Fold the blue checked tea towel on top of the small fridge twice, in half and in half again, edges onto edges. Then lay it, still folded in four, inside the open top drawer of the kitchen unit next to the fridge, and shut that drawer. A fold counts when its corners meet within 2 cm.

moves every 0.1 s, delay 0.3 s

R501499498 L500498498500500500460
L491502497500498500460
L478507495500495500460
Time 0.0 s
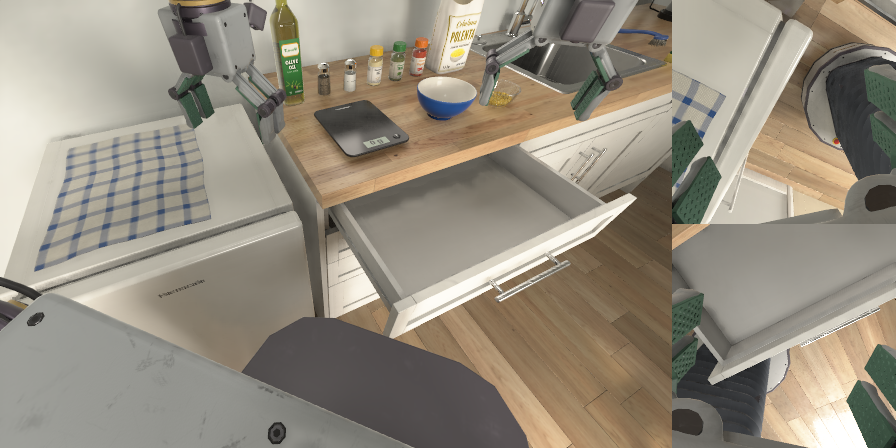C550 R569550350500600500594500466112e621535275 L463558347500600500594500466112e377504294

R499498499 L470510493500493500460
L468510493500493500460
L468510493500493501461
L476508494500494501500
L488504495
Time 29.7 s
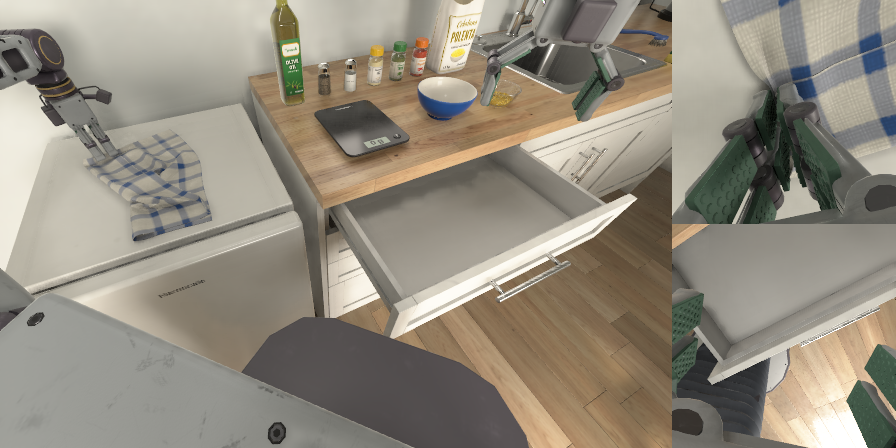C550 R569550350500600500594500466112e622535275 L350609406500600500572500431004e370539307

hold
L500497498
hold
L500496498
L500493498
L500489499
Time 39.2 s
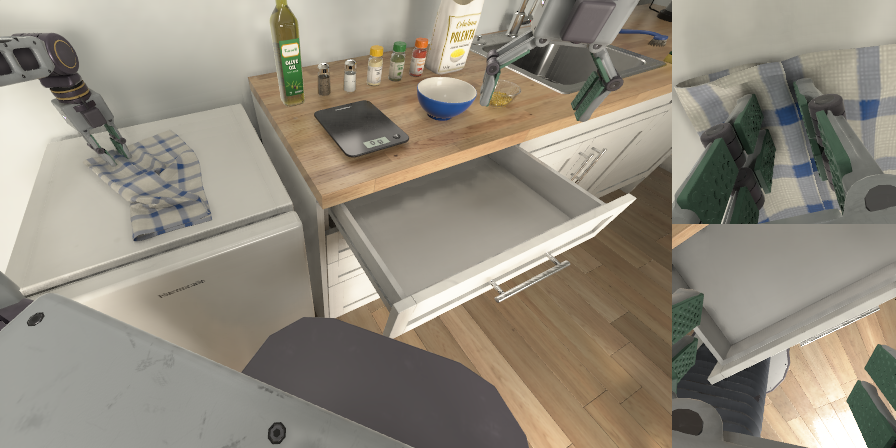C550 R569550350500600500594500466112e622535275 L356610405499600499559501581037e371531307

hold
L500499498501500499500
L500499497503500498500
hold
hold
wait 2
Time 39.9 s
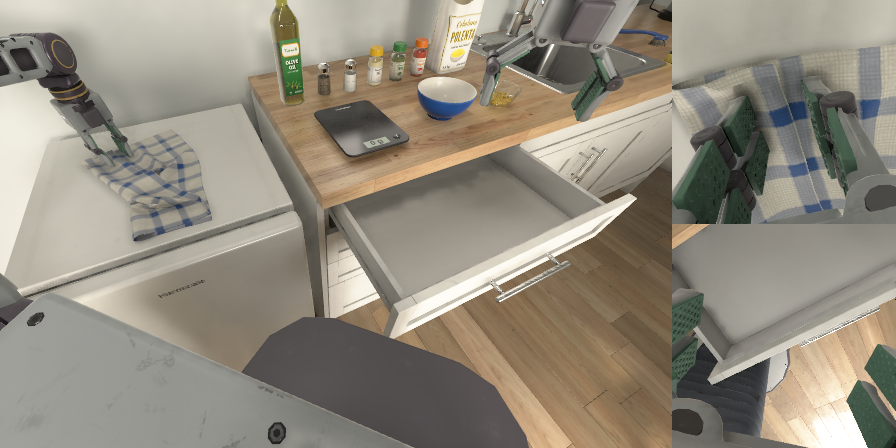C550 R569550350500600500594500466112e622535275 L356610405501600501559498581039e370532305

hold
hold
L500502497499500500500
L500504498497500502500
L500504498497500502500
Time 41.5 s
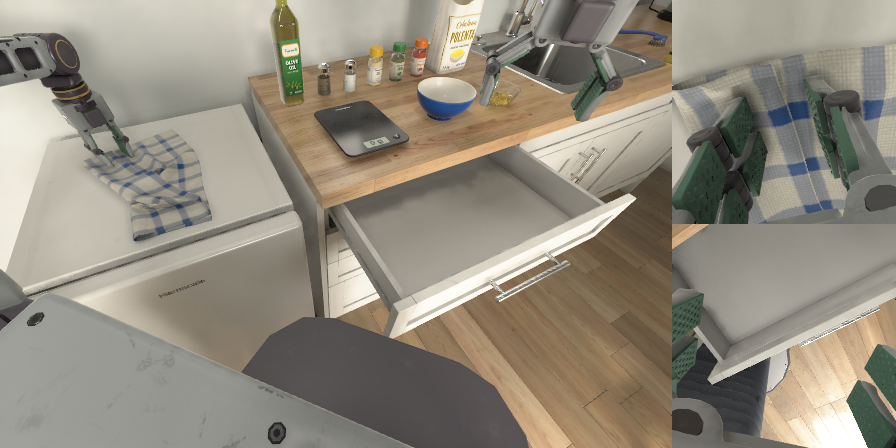C550 R569550350500600500594500466112e622535275 L356610405499600499559502581042e372531308

hold
L500502497500500500516
hold
hold
L501501498
hold
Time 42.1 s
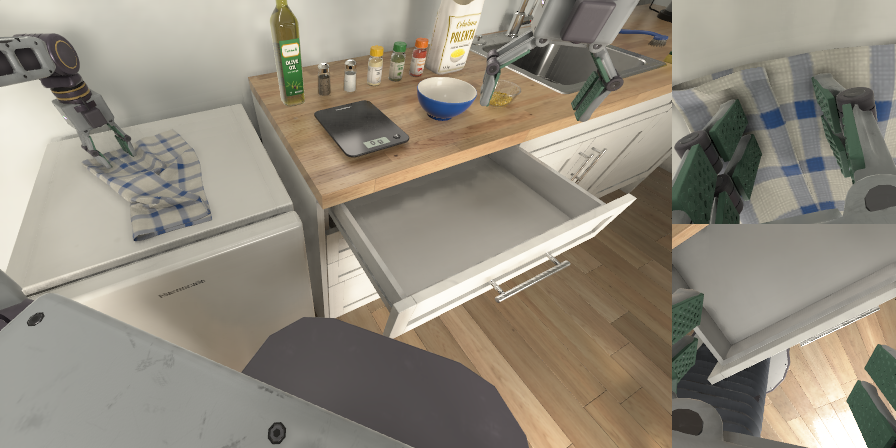C550 R569550350500600500594500466112e622535275 L356611405499600499559501581057e372531308

hold
L500494496500499500500
L498491494500497500500
L496489492500495500500
L496490491501495500500
L498493493501497500500
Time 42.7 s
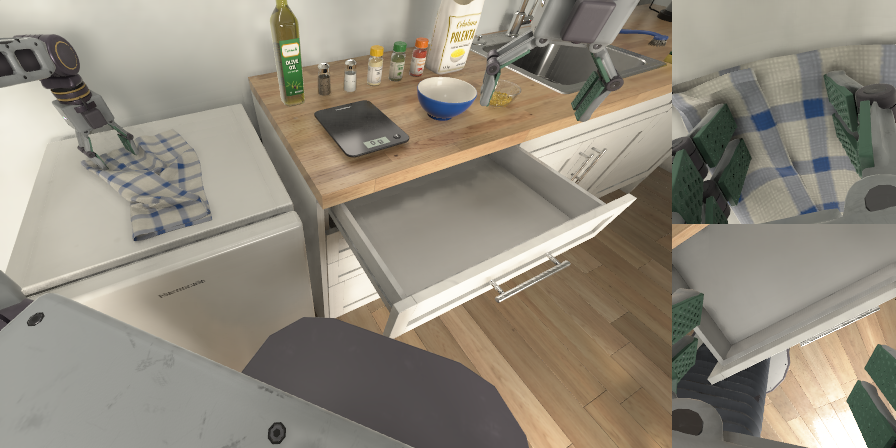C550 R569550350500600500594500466112e622535275 L356611404500600499558501581070e371532307

hold
hold
hold
L495494500500502500500
L491490502500505500500
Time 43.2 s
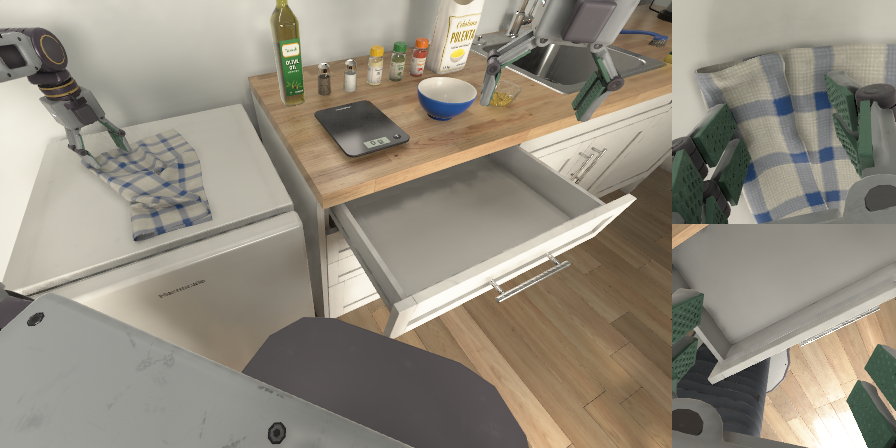C550 R569550350500600500594500466112e622535275 L355608402500600500553500585070e369532303

L494492501
L498496499
hold
hold
L501498497501500501460
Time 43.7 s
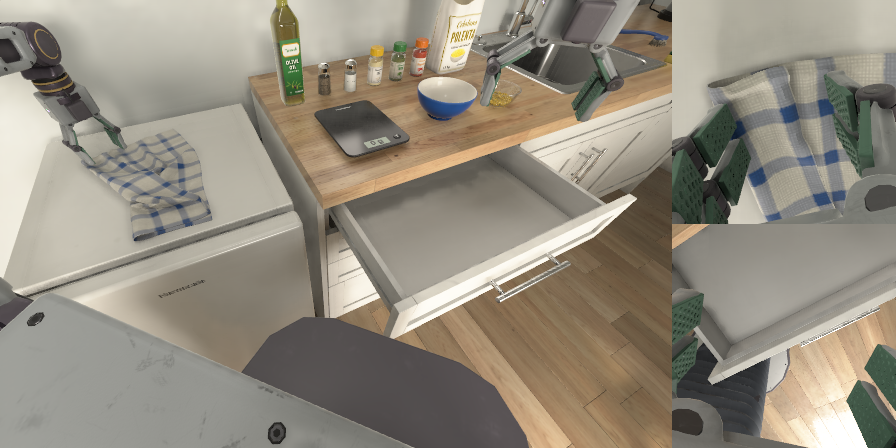C550 R569550350500600500594500466112e622535275 L352606403500600499557501582070e370531305

L501498497501500501460
L501497498500500500460
hold
hold
hold
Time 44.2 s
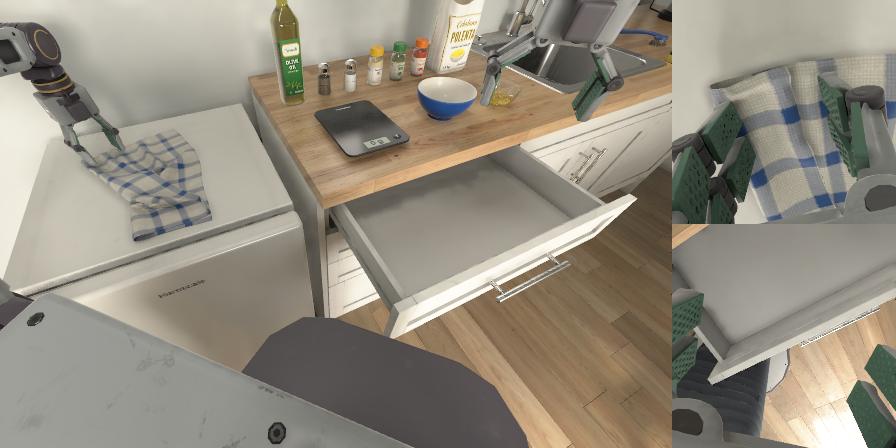C550 R569550350500600500594500466112e622535275 L352606403499600500557500582053e370532304

hold
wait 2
L500502498
L500506498501500500500
L501508497
L501507497
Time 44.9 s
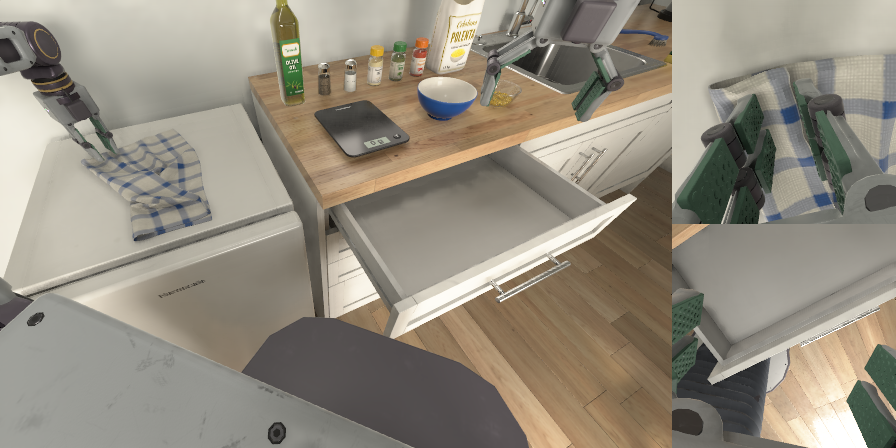C550 R569550350500600500594500466112e622535275 L352606403500600500557501582027e370531305

L501503497
hold
L501497498
hold
hold
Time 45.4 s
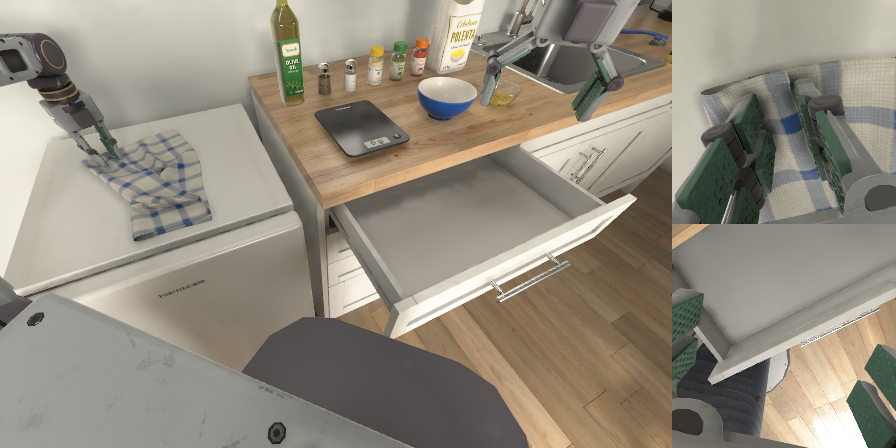C550 R569550350500600500594500466112e622535275 L352610403500600500557500582027e370533305

hold
L500498497
hold
L501498497500501500500
L501498498
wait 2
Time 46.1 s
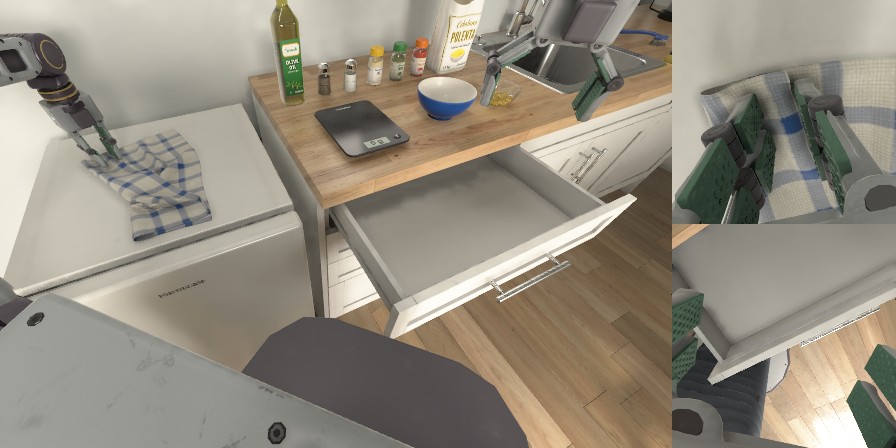C550 R569550350500600500594500466112e622535275 L352610403500600500557500582027e370533304

L501498497501500500490
L501498497501500500490
L501498498500500500490
L501498498500500500490
L501498498500500500491
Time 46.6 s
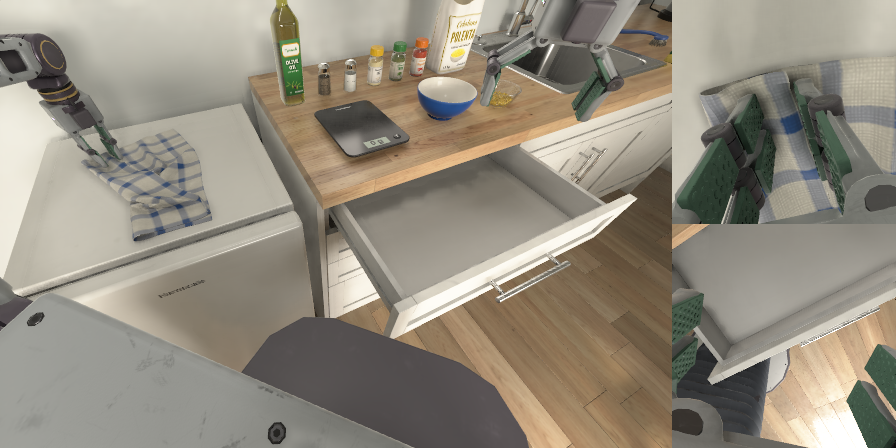C550 R569550350500600500594500466112e622535275 L352610403500600501558500582025e369533304

L500497497500500500495
L500497497
hold
L501498498
hold
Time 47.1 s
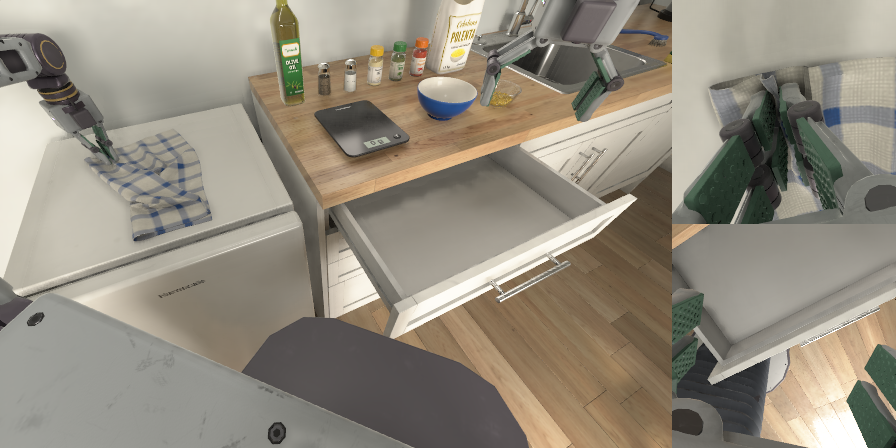C550 R569550350500600500594500466112e622535275 L352610403500600500558500582007e369533304

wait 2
L502488496
L504480495
L505477495500499500500
L504480494
L502487495
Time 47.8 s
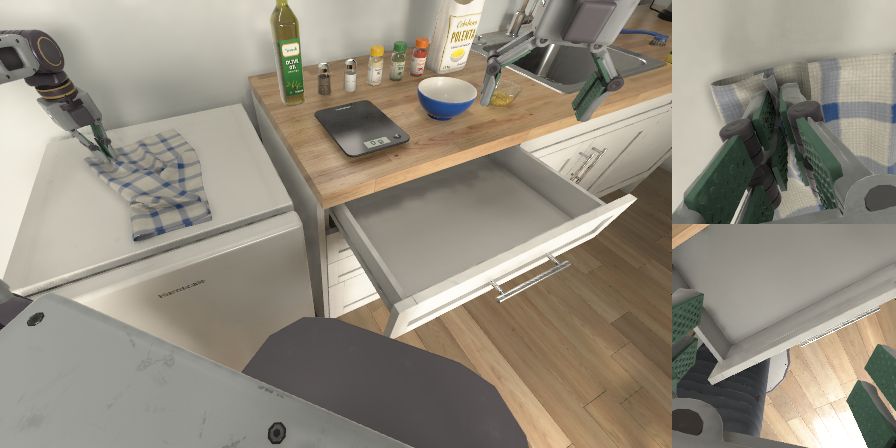C550 R569550350500600500594500466112e622535275 L352607403500600501558500582007e369533304

hold
hold
L501498498
hold
L502495497
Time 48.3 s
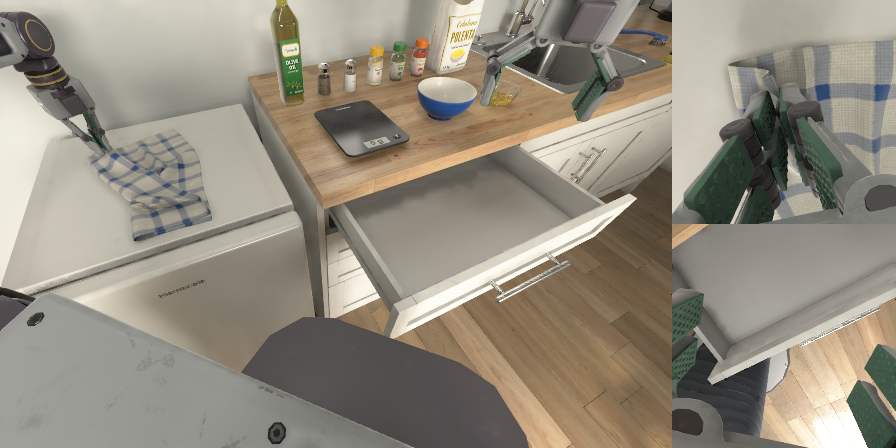C550 R569550350500600500594500466112e622535275 L353601402500600500557500582007e368532301

L507486493499501501500
L513477489498503501500
L517473486498503501500
L519473486498503501500e500488493
L519473487498503502500e502486496
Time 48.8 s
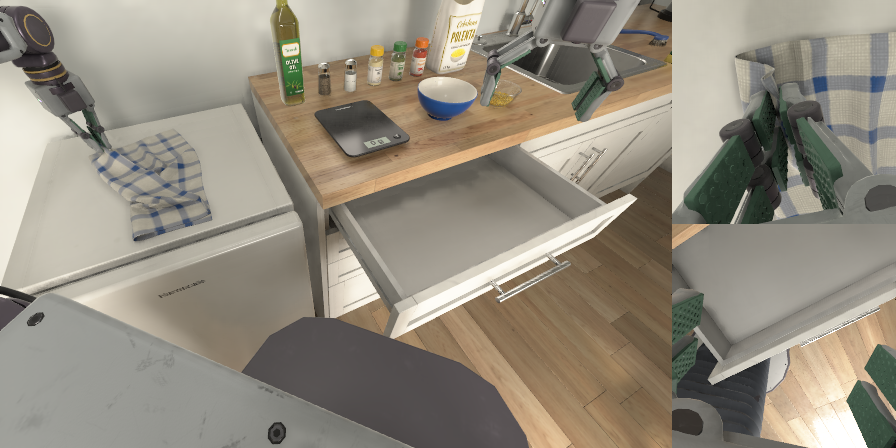C550 R570550350500600500594500466112e622535275 L355598400499600499558501582007e368531301

L519474489497503502500
L519476493497503501500
L517479496498503500500
L510488497
hold
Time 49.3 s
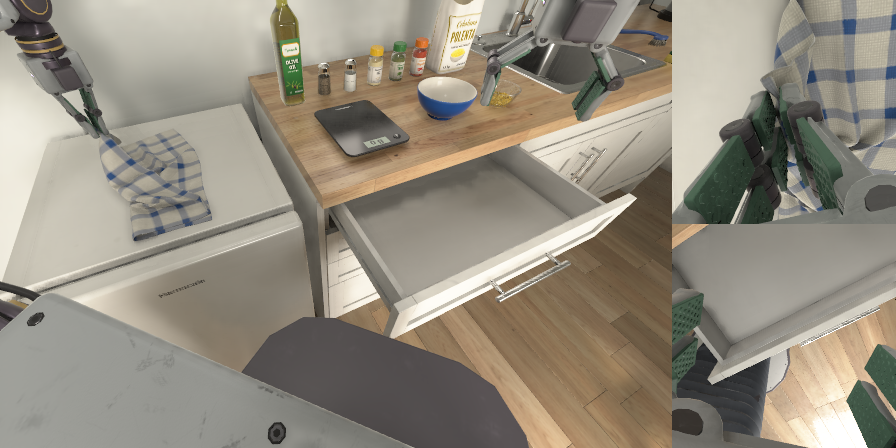C550 R570550350500600500594500466112e622535275 L364586395496600496562505578007e367526296

L500499498500500500500
hold
L501498497
hold
hold
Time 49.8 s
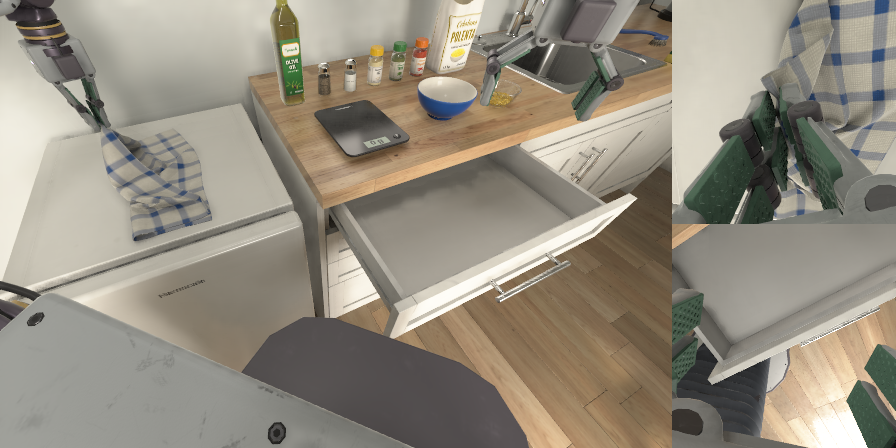C550 R569550350500600500594500466112e622535275 L368581395496600494564507576007e368523296

hold
L504500508e513487513
L509502517e524477523
L512504522500501501500e527482527
L513506524
L513508524501501501500
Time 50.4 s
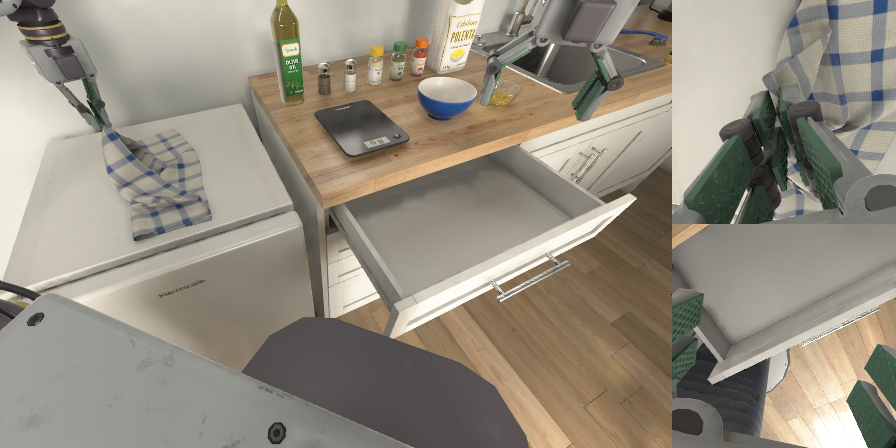C550 R569550350500600500594500466112e622535275 L369581397496600495564507576007e370521298

L512509525501502501500
L512511525501502501500
L513514526502503502500
L513516526502504503500
L512518524501505503500
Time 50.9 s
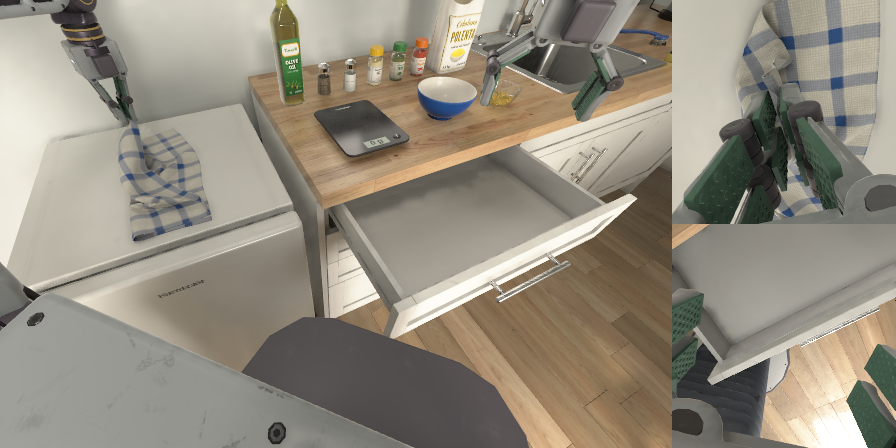C550 R569550350500600500594500466112e622535275 L375585408494600494565508575007e382517312

L510522522501505503500
L507525518502505503500
L505526514502505503500
L504521510502505503500
L503515507501504503500
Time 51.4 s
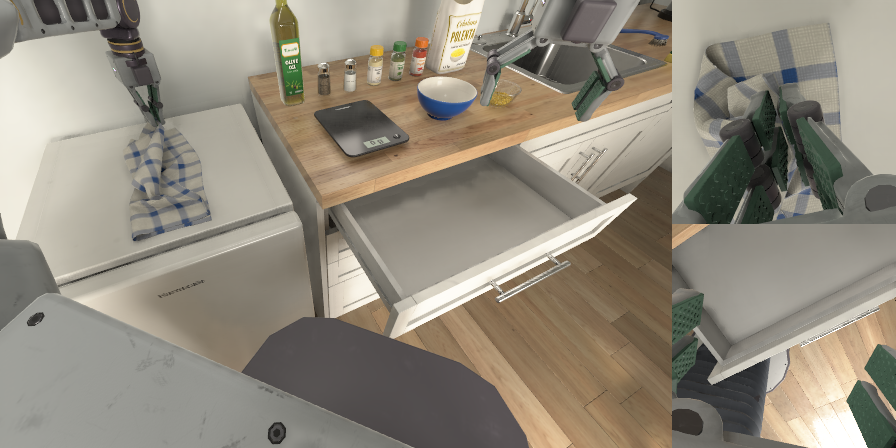C550 R569550350500600500594500466112e622535275 L381595423490599495570511570008e396524327

L502506503
hold
hold
L500498497501500500500
hold
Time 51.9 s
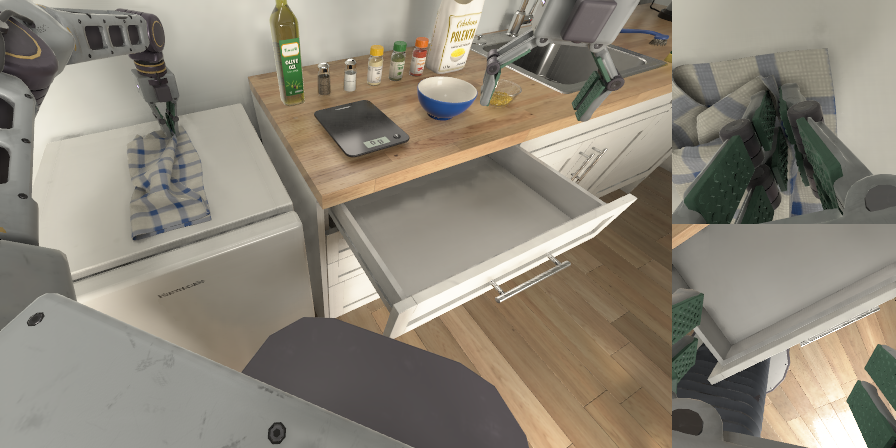C550 R569550350500600500594500466112e622535275 L383608431484599497575514565008e402531333

hold
hold
hold
hold
hold
R486502497501501503460e499494499
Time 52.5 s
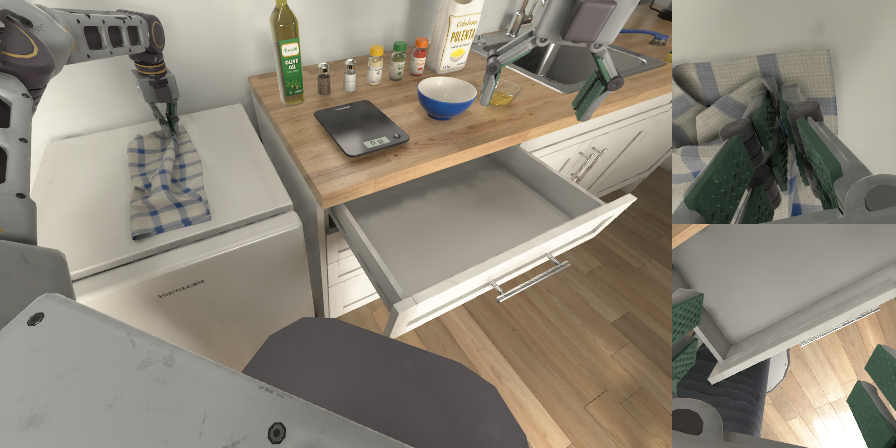C550 R569550350500600500594500466112e622535275 L383608431484599498575513565008e402530332

R470506495503501505460e499489498
R458509494504501506460e497483498
R451511494504502508460e494486501
R448512495504503509460e492499507
R449513495504502509460e490508512
R448513495504502510460e490509512
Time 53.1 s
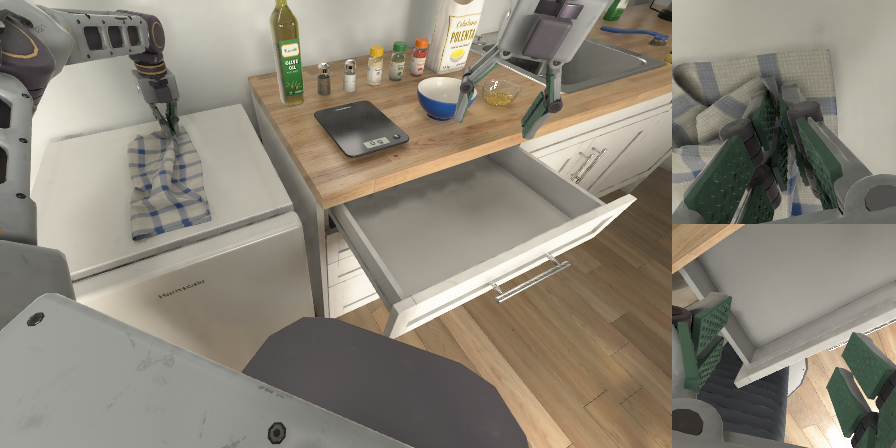C550 R555554348493600504593508464074e621531274 L383608431484599498575513565008e402530332

R446513494504502510469
R447512494505502509500e486517516
R447511495505502509500
R448511495504502510500
R448511494504502510500
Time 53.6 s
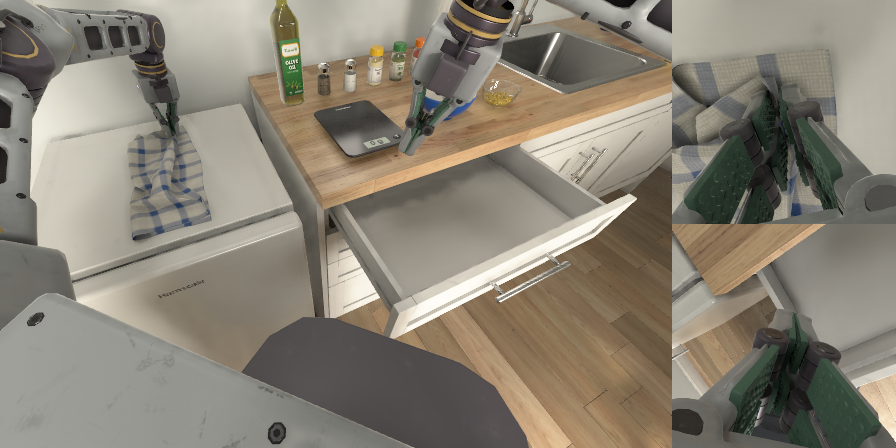C550 R526562346477597511589525461000e616532279 L384608431484599498575513565008e402530332

R448511495505503509500
R446512495505502509500
R446512494505502509500
R448512494505502509500
R448512494504502510500
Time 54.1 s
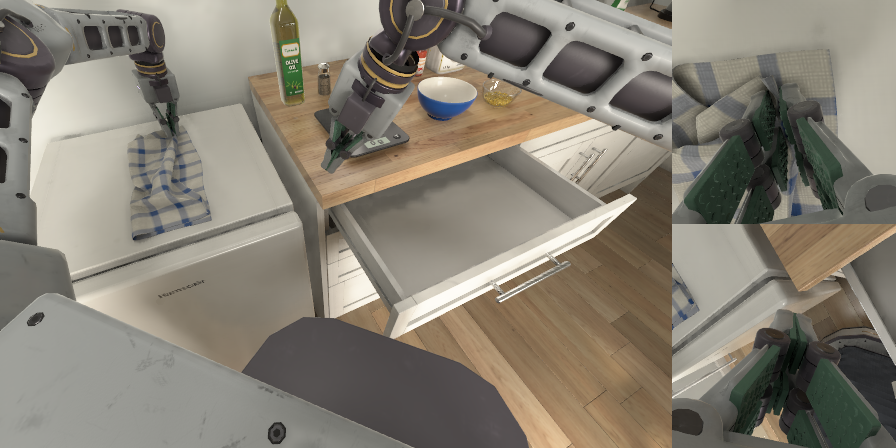C550 R497569344463591520581542460000e607538287 L384608431484599498575513565008e402530332

R448513495504502510500
R449516498505503510500
R451518501505503509500
R454523505503501506500
R456527508502500503500
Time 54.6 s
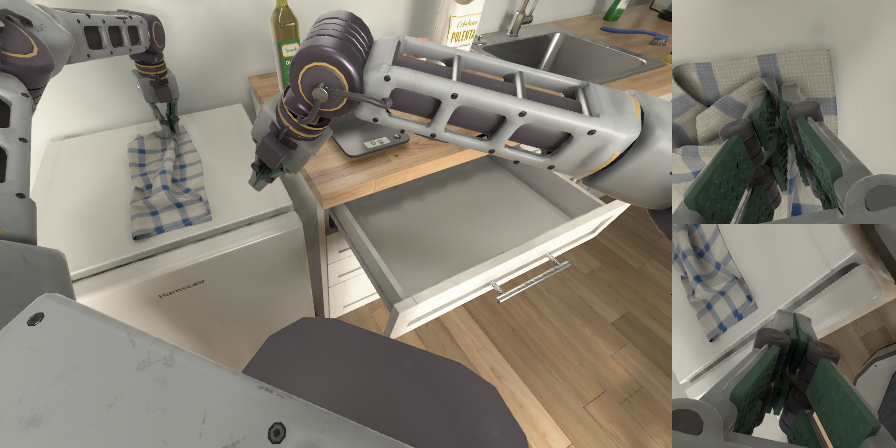C550 R468577342449582528572558461000e593544294 L384608431484599498575513565008e402530332

R458530512
R459531514
R463530514
R468528512
R476523510
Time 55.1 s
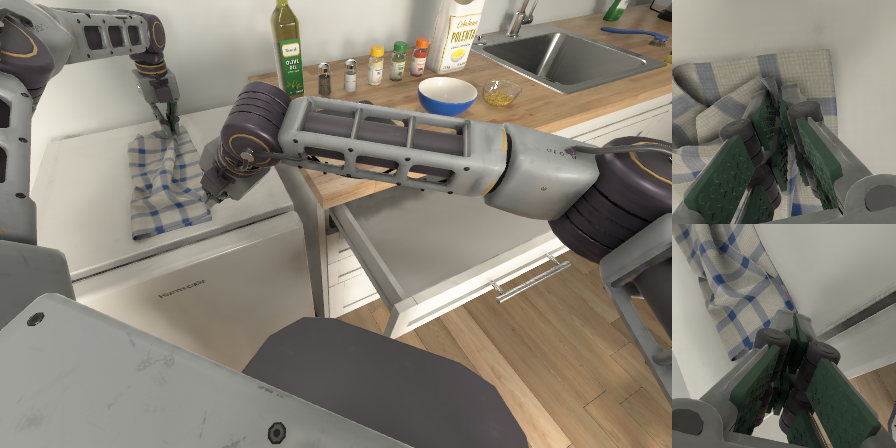C550 R443592347445577531567564462000e574551300 L384608431484599498575513565008e402530332

R484514507
R492507503
hold
hold
hold
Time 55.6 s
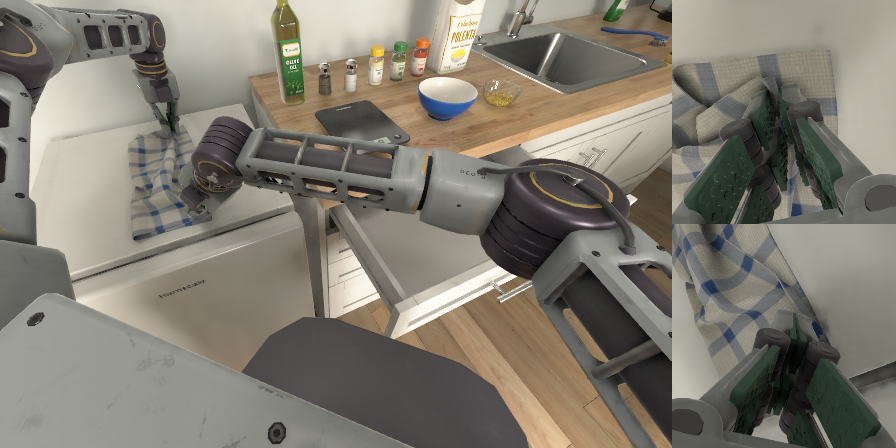C550 R429605353445577532567564462000e556557300 L384608431484599498575513565008e402530332

hold
hold
R501498498
R501497498
hold
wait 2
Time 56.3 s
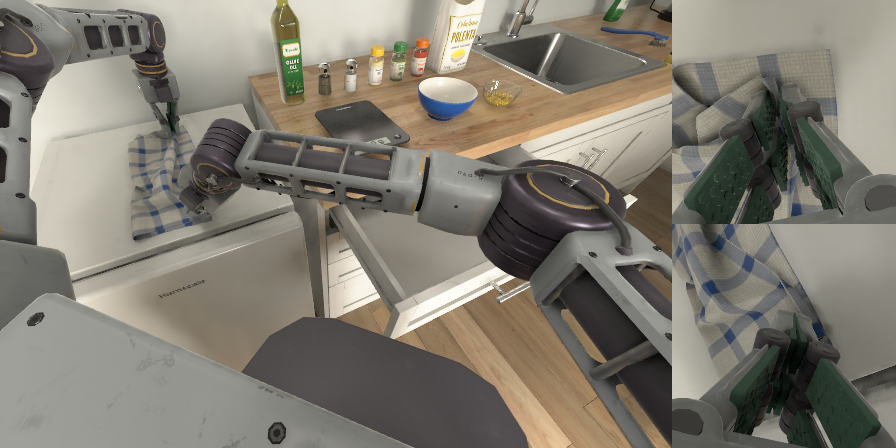C550 R429605353444577532567564462000e556558300 L384608431484599498575513565008e402530332

L502492500502505500500
L504487502503509500500
L506490502503508500500
L507497503503506499500
L507505503
L505509503501501500500
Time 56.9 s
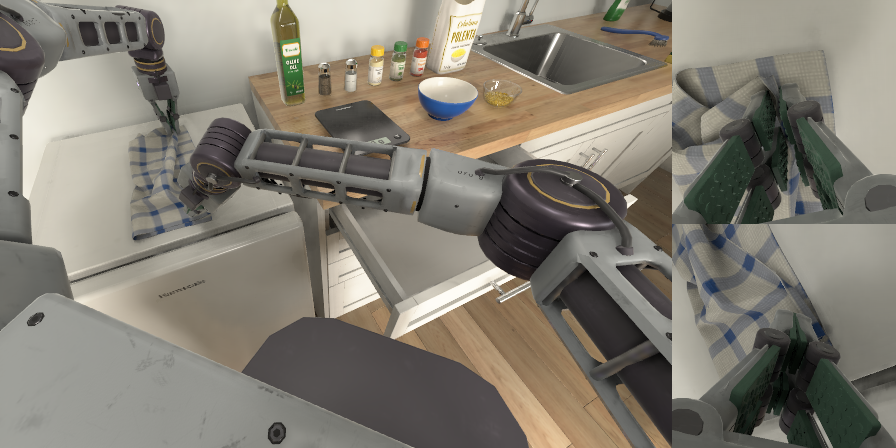C550 R429605353444577532567564462000e556557300 L385606431485599500578512561008e401528331

L503506501
hold
hold
L501497497
hold
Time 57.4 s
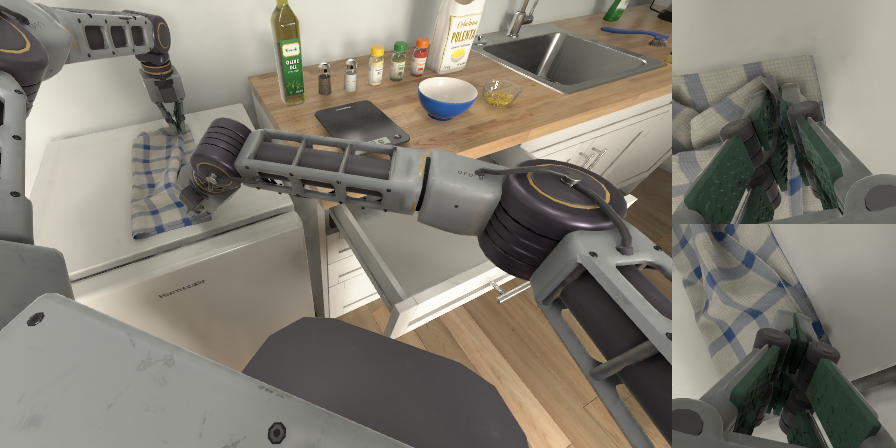C550 R429605353444577532567564462000e556558300 L387608434485599505583510556008e402529332

hold
R501499499
R502502499
R502506499
R503508499
R503508498
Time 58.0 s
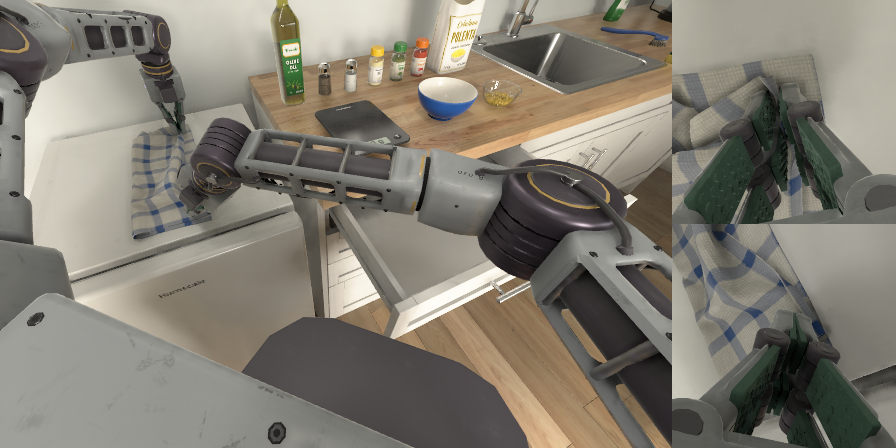C550 R429605353444577532567564462000e556558300 L387608434485599505583509556008e402529331

R502504498
hold
hold
R500499499
R500500499
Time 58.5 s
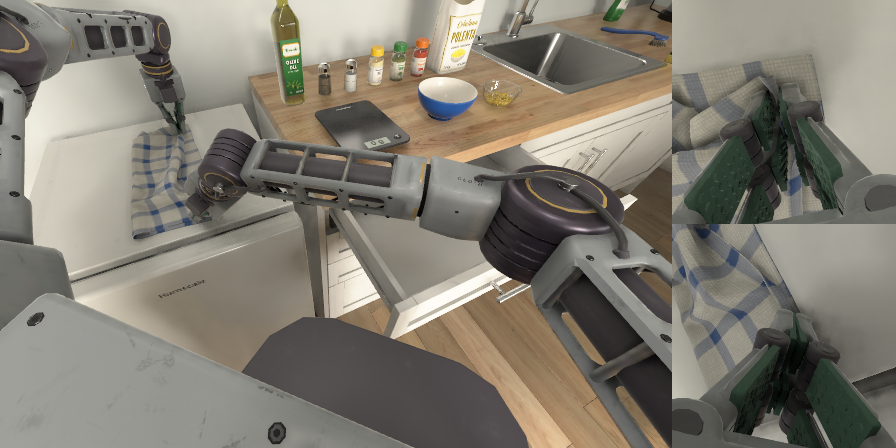C550 R430609353444577532567564462000e557559300 L387608434485599505583509556008e402529331

R500501498
R501501498
R501501498
R501501499
R501502499
R501498498
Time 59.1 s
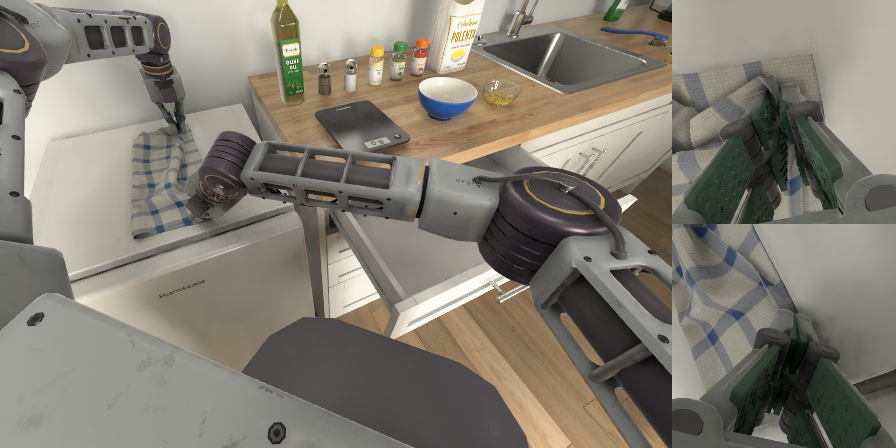C550 R430610353444577532567564462000e556560300 L387608434485599505583509556008e402529332

R501498499
hold
hold
hold
hold
